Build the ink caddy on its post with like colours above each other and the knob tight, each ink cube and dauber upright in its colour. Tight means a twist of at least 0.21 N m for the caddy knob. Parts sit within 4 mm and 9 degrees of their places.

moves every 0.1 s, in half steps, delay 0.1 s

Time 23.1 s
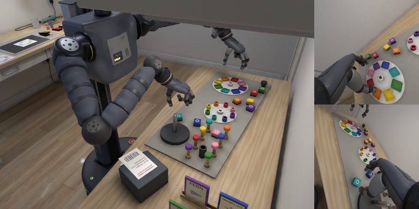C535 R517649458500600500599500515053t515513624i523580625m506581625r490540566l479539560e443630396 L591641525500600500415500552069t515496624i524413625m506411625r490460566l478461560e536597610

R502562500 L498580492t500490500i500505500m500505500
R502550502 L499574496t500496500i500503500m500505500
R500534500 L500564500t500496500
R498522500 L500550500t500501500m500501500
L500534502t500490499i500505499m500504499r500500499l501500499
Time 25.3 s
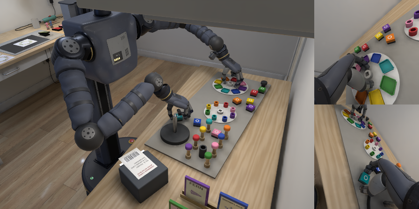C535 R517663457500600500599500515041t515519624i523574625m506575625r490540566l479539560e437635398 L591663523500600500415500552039t515482625i524428625m506427625r490460566l478461560e536603609

Ri500496500m500495500 Lt500495500i500504500m500504500
Rt500504500i500496500m500495500 Li500504500m500504500
Rt500504500i500496500m500495500 L498502500t500497500i500504500m500504500
Rt500504500i500496500m500495500 Lt500495500i500504500m500504500
Rt500504500i500496500m500495500 Lt500495500i500504500m500504500
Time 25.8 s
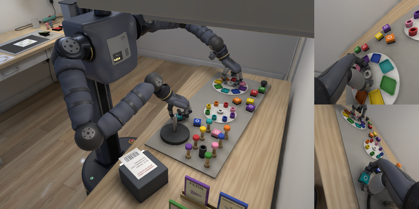C535 R517663457500600500599500515029t515524624i523568625m506567626r490540566l479539560e437635398 L591663523500600500415500552028t515477624i524434625m506433625r490460566l478461560e536603609

Rt500499500i500496500m501500500 Lt500495500i500505500m500504500
Rt500503499i500499500m500498499 Lt500494500i500505500m500504500
Rt500512497i500497499m500495498r500500498l500500498 Lt500494500i500499500m500499500
Rt501520495i499494498m499491497r500500497l501500497 Lt500495499i499502499m500501499l501500499
Rt502520494i499491497m500490496r500500497 Lt501488497i499506498m500505498r500499498l501500498
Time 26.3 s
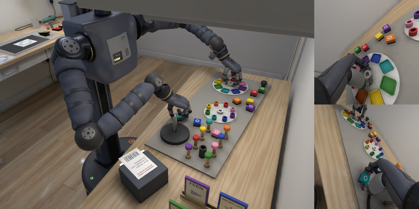C535 R517663457500600500599500515026t515526624i524567625m506566625r490540565l479539558e437635398 L591663523500600500415500552023t515474625i524436626m506435625r490460566l478461560e536603609

Rt502519495m500489496r500500497l501501497 Lt502481494i498511497m500510497r500500497l501500497
Rr500500497 Lt502480494i498511497m500510497r500500497
Ri499491498r500500497l500500498 Lt502479494i498511497r500500497l501500497
Rr500500497l500500498 Lr500500497
Lm500510496r500500497l501500498
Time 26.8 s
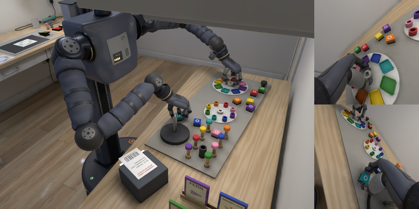C535 R517663457500600500599500515025t516526624i524566625m507565625r490540560l479540554e437635398 L591663523500600500415500552020t515473625i523438626m506437625r490460562l479461556e536603609

Rr500501497l500501498 Lr500500497l500500498
R500496500 L500500500
R500490500 L498492498r500499497l500500498
R500478500r500501499l500501499 L498476498
R500464500 L500458500
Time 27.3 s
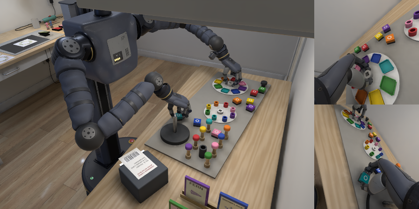C535 R517661457500600500599500515025t516526624i524566625m507565625r490541557l478541552e438634397 L590661523500600500415500552020t515473625i524438626m507437625r490460558l479461553e536602609

R498448500e518474490 L498444498500502500500r499499499l500499499
R494432501r499501499l500501499e524466488 L492434492500504500500
R493416497e528460487 L479432478500510500500
R490406494e529456485 L465438463500520500500r500499499l500499499
R481412480 L455448447500528500500
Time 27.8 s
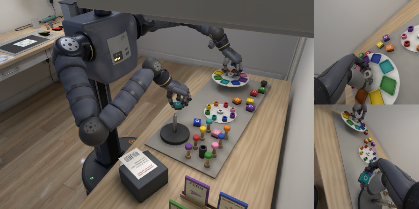C535 R515642456500600500599500515025t516526624i524566625m507565625r490542556l478542551e444625394 L586646519500600500419500559020t515473625i524438626m507437625r490459557l478459552e537599609

R463430463500500500500 L450460436500532500500
R448456444 L447466428500534500500r500498499l500499500
R437482432 L442468425500536500500
R436498427 L440470426500536500500
R439504424 L442472425500536500500e534520441
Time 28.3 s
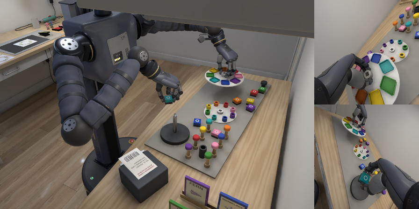C535 R502632441500600500599500515025t516526624i524566625m507565625r490542556l478542551e427618385 L572636500500600500441500581020t515473625i524438626m507437625r490457556l478458551e544606598

R444504425 L442472427500536500500
R443504429 L444470427500536500500
R439508430 L445472429500536502500
R436514428 L445474431500536502500
R437522432 L444478435500534500500
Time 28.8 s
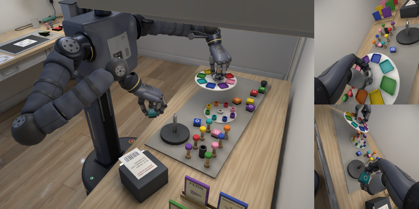C535 R486634422500600500599500515025t516526624i524566625m507565625r490542556l478542551e394610383 L557629481500600500471500596020t515473625i524438626m507437625r490457556l478458551e552610579

R441530440 L444484437498532500500
R451532450 L447490440498532500500
R462526458 L450496442500532500500
R472520469 L452498443500530500500
R483514479 L450502442500530500500
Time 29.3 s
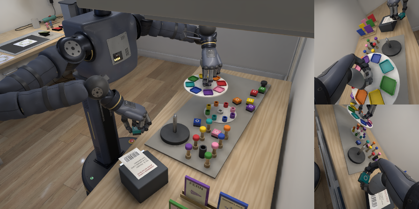C535 R474641409500600500599500515025t516526624i524566625m507565625r490542556l478542551e372594389 L543627465500600500501500600020t515473625i524438626m507437625r490457556l478458551e556613560

R491510488 L450502442498528500500
L450504444498528500500
R500500500 L449504446500528500500
L448504444500528500500
L448506444498528500500
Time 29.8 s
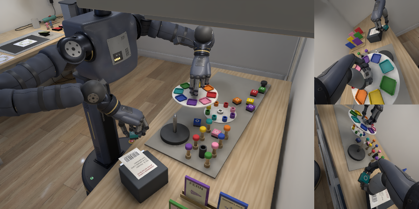C535 R473642408500600500599500515025t516526624i524566625m507565625r490542556l478542551e371592389 L529628450500600500527500596020t515473625i524438626m507437625r490457556l478458551e555614542

L448508444498528500500
L449506446500528500500
L449504446500528500500
L452502452500526500500
L460502460498522500500e485490452
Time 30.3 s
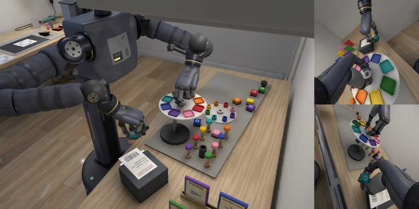C535 R473642408500600500599500515025t516526624i524566625m507565625r490542556l478542551e371592389 L516630435500600501551500586020t515473625i524438626m507437625r490457556l478458551e550614524

L471502472498516500500
L483500481498510500500
L491498490
L497498497500502500500
hold
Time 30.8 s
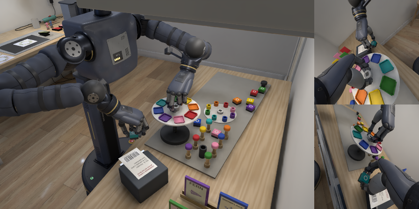C535 R473642408500600500599500515025t516526624i524566625m507565625r490542556l478542551e371592389 L511631430500600500558500581020t515473625i524438626m507437625r490457556l478458551e548613518

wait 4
L500500502
hold
hold
hold
L498500500
L497504503
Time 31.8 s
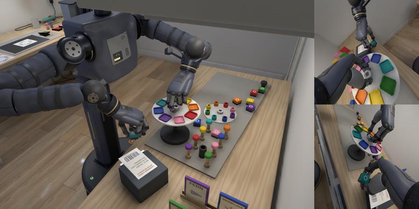C535 R473642408500600500599500515025t516526624i524566625m507565625r490542556l478542551e371592389 L511631431500600500558500581020t515473625i524438626m507437625r490457556l478458551e548613519

L497512505
Rt502519495i498490497r500501499 L497516505500498502500
L497516505
L498516502
L500516502
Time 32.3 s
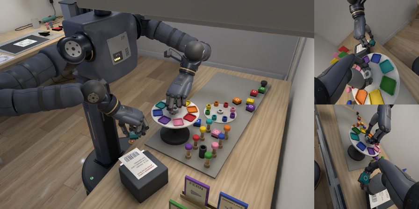C535 R473642408500600500599500515025t516526624i523566625m507565625r490543556l478542551e371592389 L510635432499600500558500582020t515473625i524438626m507437625r490457556l478458551e548616520

L502514502
L500510502
L498506502
L498502500
L500500500
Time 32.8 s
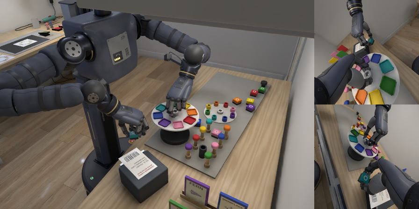C535 R473642408500600500599500515025t516526624i523566625m507565625r490543555l478542551e371592389 L510638432499600500557500582020t515473625i524438626m507437625r490457556l478458551e548617521

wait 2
L500500498i499510497m499510496
L500502498
L500504498
L500504500
L500506502
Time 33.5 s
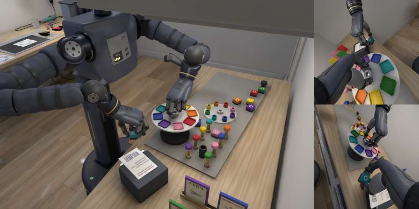C535 R473642408500600500599500515025t516526624i523566625m507565625r490543555l478542551e371592389 L510639431499600500557500582020t515472625i524438626m506437625r490457556l478458551e547618521

L500506502
L500506500
L500504500
hold
L500500500
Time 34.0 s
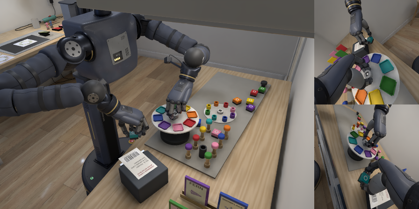C535 R473642408500600500599500515025t516526624i523566625m507565625r490543555l478542551e371592389 L511640431499600500558500582020t515472625i524438626m506437625r490457556l478458551e547619521

hold
hold
L500500500
L500504500
L500510500
L498514502
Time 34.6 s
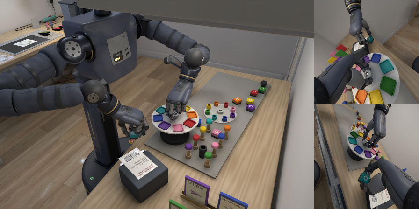C535 R473642408500600500599500515025t516526624i523566625m507565625r490543555l478542551e371592389 L510641431499600500558500582020t515472625i524438626m506437625r490457556l478458551e547619521

L498518500
L496522501
L498524500
L498524498
L500524498
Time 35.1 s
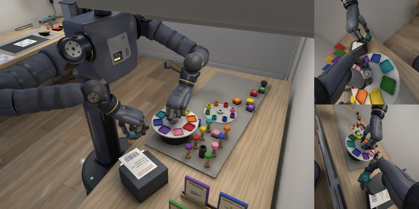C535 R473642408500600500599500515025t516526624i523566625m507565625r490543555l478542551e371592389 L510647431499600500557500582020t515473625i524438626m506437625r490457556l478458551e546622522

Rt500520495m499491497 L500524500
L500524500
L500524500
L500522502
L498522502498500500500
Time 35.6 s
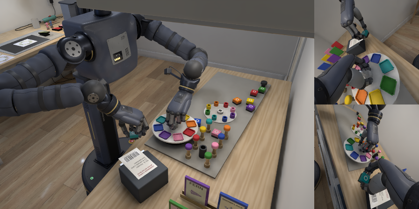C535 R473642408500600500599500515025t515526624i523566625m506566626r490543555l478542551e371592389 L510654431499600500558500582020t515473625i524438626m506437625r490457556l478458551e545626524

L500520500
L500518498
L498510498
L498504500
hold
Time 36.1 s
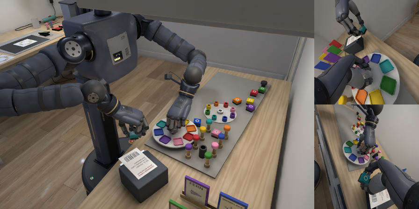C535 R473642408500600500599500515025t515526624i523566625m506566626r490543555l478542551e371592389 L510658431499600500557501582020t515473625i524438626m506437625r490457556l478458551e544628525

hold
hold
L498502498t501489497i499505498m500504498
Lt500501500i500501500m500501500
Lt500501500i500498500m500498500
Lt500502500i500497500m500497500
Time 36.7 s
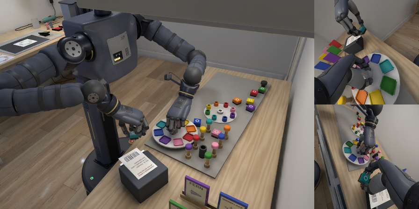C535 R473642408500600500599500515025t515526624i523566625m506566626r490543555l478542551e371592389 L510658431499600499557501582022t515475625i525438626m506437625r490457556l478458551e544628525

Lt500502500i500495500m500496500
Lt500506500i500490500m500492500r500501502l500501501
Lt500510499i500488500m500489500r500504504l501502505
L502498500t500510499r500501505l500501503
L502490500i499495500r500501503l501501505
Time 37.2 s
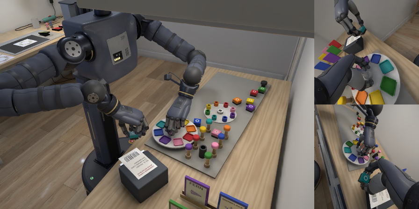C535 R473642408500600500599500515025t515526624i523566625m506566626r490543555l478542551e371592389 L510659431499600500558501582042t515483624i524426626m506426625r490459559l478460554e544628525

L502474500t500499500i499499500r500499504l501501504
Rt502519494i500491497 L502458502500500502500
L502440502t500496500r500499503l500501502
L500426502t500498500r500500502
L498414500l500500501
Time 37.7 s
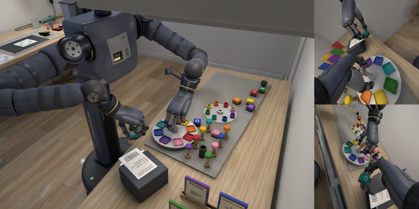C535 R473642408500600500599500515025t515526624i524566625m506566626r490543555l478542551e371592389 L511648431498600500558502582045t515484624i524424626m506423625r490458564l479461559e546622522

L500408500r500501501
L510416506500494500500r500501501
L529434520500482500500
L551460533500472500500
L567486540502468500500
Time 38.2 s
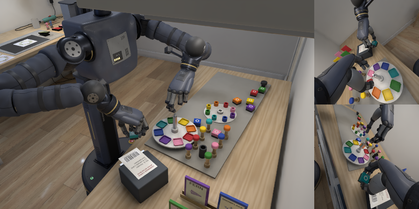C535 R473642408500600500599500515025t515526624i524566625m506566626r490543555l478542551e371592389 L514628434498600499550502586044t515483624i524424626m506423625r490459566l479461560e551613524

L571500539502466500500e522494561
L572504535500464498500
L570502535500464498500
L568504536502466500500
L568506538502466500500
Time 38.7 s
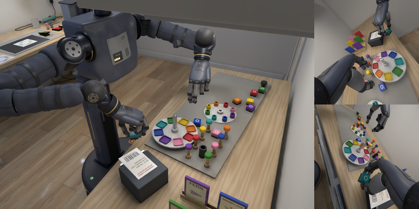C535 R473642408500600500599500515025t515526624i524566625m506566626r490543555l478542551e371592389 L533627444499600499520501598044t515483624i523424626m506423625r490460566l479461560e555612539

L572508537500464500500
L574508536500464500500
Rt503519495m499490496 L574506536502464498500
R500500502 L572506535502464498500
R503500505500496500500 L569506533500466500500
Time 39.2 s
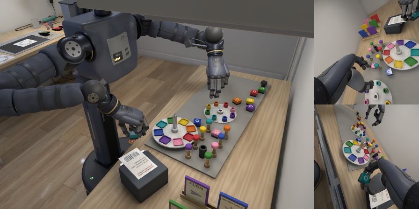C535 R473642408500600500599500515025t516526624i524566625m506565625r490543555l478542551e371592389 L553629453500600500487500599044t515483624i523424626m506423625r490460566l479461560e556612552

R507500513500490500500 L570508535500466500500
R513500520500486500500 L570510537502464498500
R517504529500480500500 L568512538502464500500
R521506536500474500500 L569518540500464500500
R522508544500470500500 L567524542500464500500
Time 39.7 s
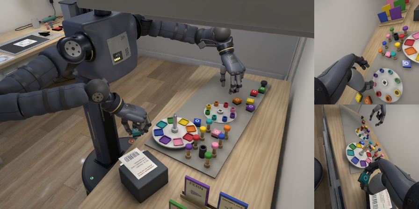C535 R476643413500600500596500528025t516526624i524566625m506565625r490543555l478542551e377600387 L571632463499600500456500590044t515483624i523424626m506423625r490460566l479461560e556613561

R524508550500466500500 L565528541500466498500
R527508553500466500500 L565530541502466498500e496500528
R527504553500464500500 L565534541502464500500
R531504554500464500500e574544493 L564534539500464500500
R542510556502464500500e585546497 L564538539500464500500
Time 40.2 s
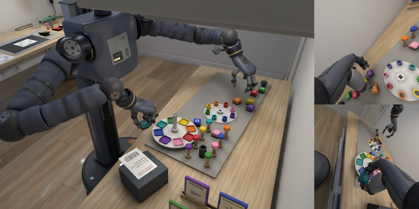C535 R483644426500600500583500556025t516526624i524566625m506565625r490543555l478542551e394614384 L589640474500600500429500571044t515483624i523424626m506423625r490460566l479461560e554614567

R552518556502466500500e595550505 L560542538500466500500
R562522554502468500500t501520495m500491497e599548512 L553548533500470498500
R557528544502474498500 L540552524500478498500
R542536531502482498500 L521554512500488500500
R522536517500490498500 L507552503500494500500
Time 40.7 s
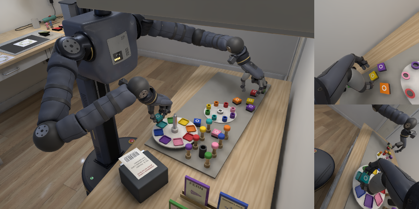C535 R497650440501600501564499577025t516526625i524566625m506565626r490543555l478542551e416625387 L602652482500600500413500550044t515483624i523424626m506423625r490460566l479461560e553618569

R508528506 L502546498
R500516502 L502538498
R500508500 L502528498
L500518498
hold
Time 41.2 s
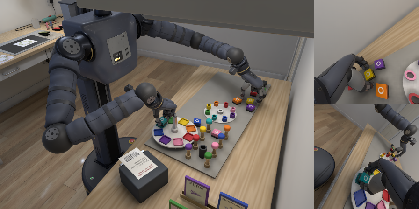C535 R499656441501600501561499579025t516526625i524566625m506565626r490543555l478542551e416627388 L603663482500600500413500549044t515483624i523424626m506423625r490460566l479461560e551621568

L500500500
hold
hold
R496500501498496498500 Lt500495500i500505500m500505500
R492504502497494497500
R494506501498496498500 Li500505500
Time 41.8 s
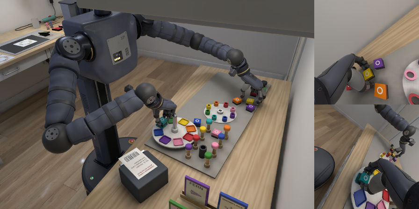C535 R499656441502600500560499580025t516526625i524566625m506565626r490543555l478542551e416627388 L603663482500600500413500549040t515481624i523426626m506426625r490460566l479461560e551621568

R496506501 Lt500496500i500506500m500505500
R498506500 Li500506500
R500508500 Lt500497500i500506500m500505500
Lt500497500i500506500m500505500
Lt500501500i500501499
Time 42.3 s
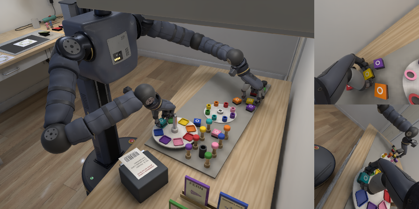C535 R498657442502600499559499581025t516526625i524566625m506565625r490543555l478542551e415628389 L603663482500600500413500549028t515477624i524434626m506433625r490460566l479461560e551621568

Rt500520494i498491498 Lt500499500i500502499m501500500
Lt500491499i499505499m500502499l500500499
Rt500515496i499493498m500493498 Lt501483496i499508498m500505498r500500497l501500497
Rt500505499i500498499m500498499 Lt502478494i499511497m499509496
Rt501499500i501501500m500501500 Lt502480494r500500497
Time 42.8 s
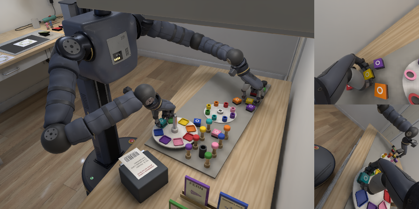C535 R498657442503600499559499581025t515526625i523566625m506565625r490543555l478542551e415628389 L603663482500600500413500549025t515475624i524436626m506434625r490460564l479461558e551621568

Rt501498500i501502500m500502500 Lt502480494i498512496m499510496r500500497l501500498
Rt500497500i500503500m500504500 Ll500500498
Rt500496500i500504500m500505501 Li498512497r500500497l500500498
Rt500495500i500506500m500509501r500498504l501498503 Lm500509497r500500497l500500498
Rt500497500i500504500m500509501r500499503l501497504
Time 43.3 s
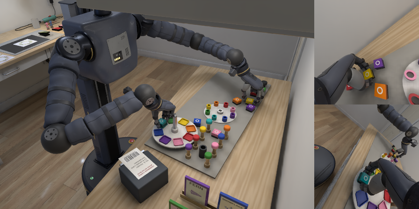C535 R498658441502600499559499581033t516521625i524570625m506568625r490543556l478542551e415628389 L603663481500600500413500549025t515475624i524436626m506435625r490460560l479461554e551621568

Rm500505500r500498507l500499504 Lr500499497l500499498
Rm500503500r500499504l501498504
Rt499500500m500503501
Rr500500502l501499503 Lt503480494r499499499l500499499
Rr500500502
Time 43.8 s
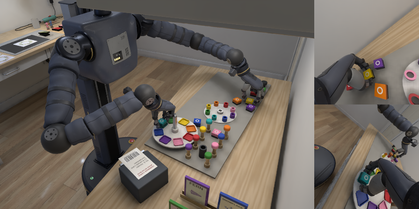C535 R498658442502600499559499580039t516520625i524573625m506574625r490540562l479539557e415628389 L603663482500600500413500549025t515475624i524436626m506435625r490459557l479460552e551621568

Rr500500502
Rr500500502l500500501 Lr500498499l500499499
R500500500t499501499m500501500l500500501 L500500500
R500494500t500507499i499498500m500498500 L500494498
R500486500t501512498i499496500m500495499r500500497l500501498 L500484498
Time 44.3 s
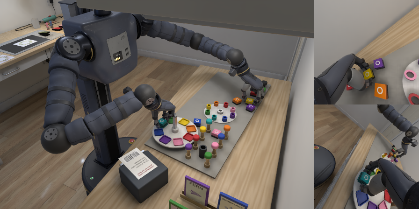C535 R498657441502600499559499580037t515522624i524573625m506574625r490540566l479539559e415628388 L603663481500600500413500549025t515475624i524436626m506435625r490457556l478458551e551621568

R498468500t501516497i499493499m500492498l501500497 L500470500
R498454502500502500500t500495501i500501501m500500501r500500501l500500501 L498456502
R506456509500510500500t499491501m500502501r500500502l500500502 L493444506500502500500
R514468517500520500500t499490501i501502500m500503501l500500502 L484436512500504500500
R521484522500528500500t500496501m500501500r500500501l500500501 L465442527502508500500
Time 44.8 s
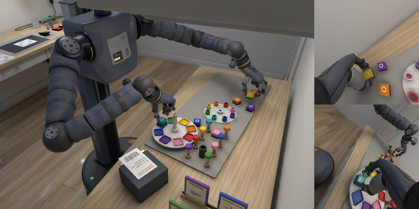C535 R499648443502600499565499576036t515521624i524572626m506573626r490540565l479539559e419625387 L602651483500600500413500550025t515475624i524436626m506435625r490457556l478458551e553617570

R524496525500532502500 L445454539500514500500e495474557
R525500529500534502500t500501500 L435464548500516500500e487474569
R525498529500536500500 L433468548500516502500e485476567
R525498529500536500500 L442476540500514502500e484478555
R525500529500536500500 L456484531500510502500
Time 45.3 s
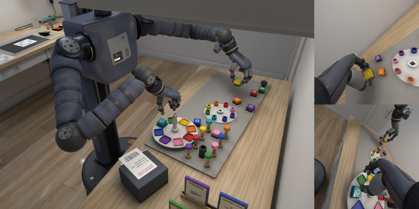C535 R506647450501600499586500552037t515520624i524573625m506573625r490540566l479539560e428629390 L586641494501600500420501561025t515475624i524436626m506435625r490457556l478458551e549611586

R527502529502536500500 L470490521500508502500
R528504524502534500500 L483494514
R530504516500534502500
R536502504500536500500 L498500500
R544504494500536500500
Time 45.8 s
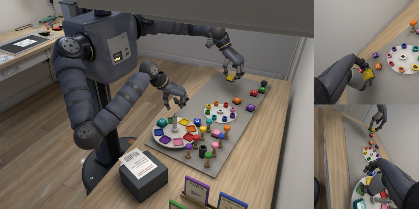C535 R514648455500600500598500521037t515520624i524573625m506573625r490540566l479539560e439633397 L582639497500600500423500563025t515475624i524436626m506435625r490457556l478458551e548609590

R550504486500534500500
R554504484498534500500
R555504481498534500500
R555506479500534498500
R552508476500534498500
